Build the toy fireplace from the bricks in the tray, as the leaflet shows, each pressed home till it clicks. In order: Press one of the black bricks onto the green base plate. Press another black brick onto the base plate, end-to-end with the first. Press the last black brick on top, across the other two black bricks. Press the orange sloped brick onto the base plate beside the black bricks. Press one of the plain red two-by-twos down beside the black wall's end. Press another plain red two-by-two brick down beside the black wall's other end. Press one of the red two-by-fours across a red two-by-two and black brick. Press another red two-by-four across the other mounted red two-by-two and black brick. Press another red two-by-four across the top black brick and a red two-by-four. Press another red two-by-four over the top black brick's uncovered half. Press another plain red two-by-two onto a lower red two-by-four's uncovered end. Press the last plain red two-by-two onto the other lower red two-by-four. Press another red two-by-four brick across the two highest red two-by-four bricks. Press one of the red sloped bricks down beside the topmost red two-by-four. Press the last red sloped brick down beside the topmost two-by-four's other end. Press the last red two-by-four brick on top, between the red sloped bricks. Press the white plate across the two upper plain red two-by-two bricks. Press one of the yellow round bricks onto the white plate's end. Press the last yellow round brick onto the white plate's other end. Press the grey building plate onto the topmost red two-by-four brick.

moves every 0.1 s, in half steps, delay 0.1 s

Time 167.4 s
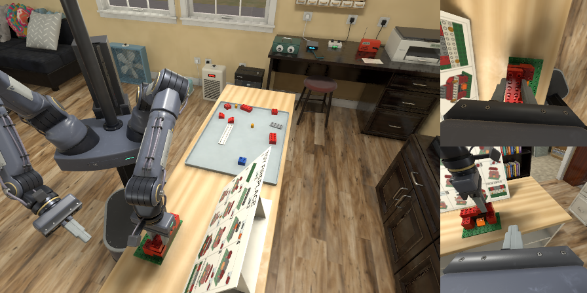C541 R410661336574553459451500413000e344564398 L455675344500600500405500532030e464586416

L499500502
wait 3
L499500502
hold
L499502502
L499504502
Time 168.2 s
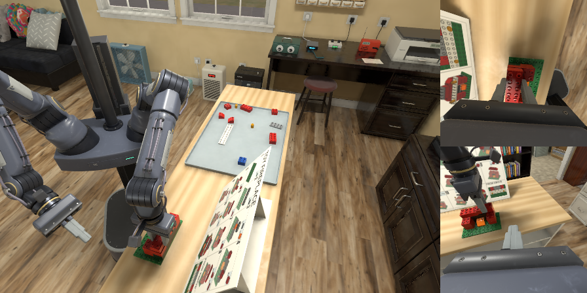C541 R410661336574553459451500413000e344564398 L455676344500600500405500532030e464587416

L499504502
L499504502
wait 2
L499508502
L499510502
L499512502
L499516502
L499520502
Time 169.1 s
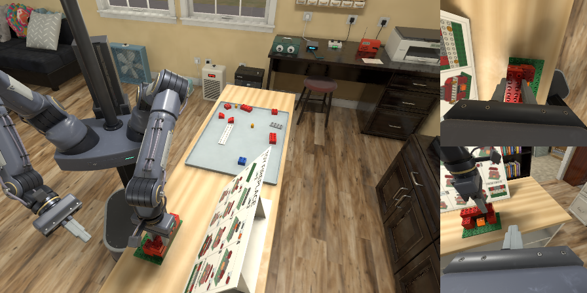C541 R410661336574553459451500413000e344565398 L455676344501600499405501532030e464587416

L499520502
L499522502
L499522502
L499520502
hold
hold
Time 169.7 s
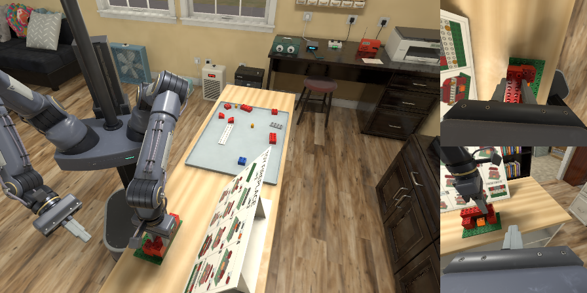C541 R410661336574553459451500413000e344565398 L455678344500600500405500532030e464588415

L499514504
L499510504
L499504504
L499500504
L497496503
L499492504
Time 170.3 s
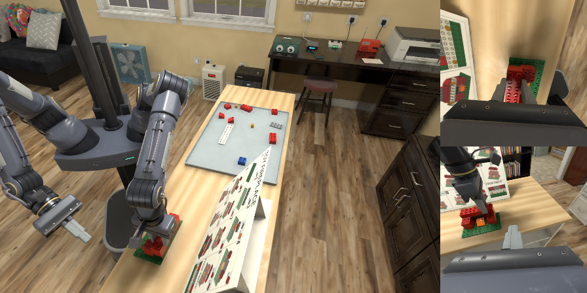C541 R410661336574553459451500413000e344565398 L455678344500600500405500532030e464587416

hold
hold
hold
L499500502
hold
L499500502
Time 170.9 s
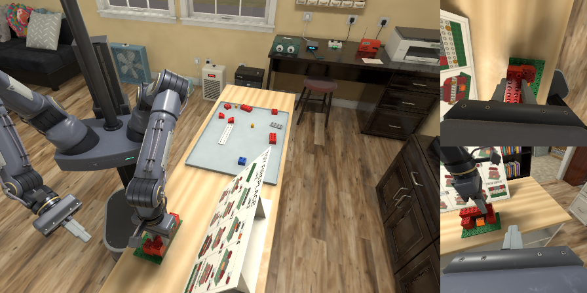C541 R410661336574553459451500413000e344564398 L455677344500600500405500532030e464587416

hold
hold
hold
L499498502500500500514
L499498502500500500512
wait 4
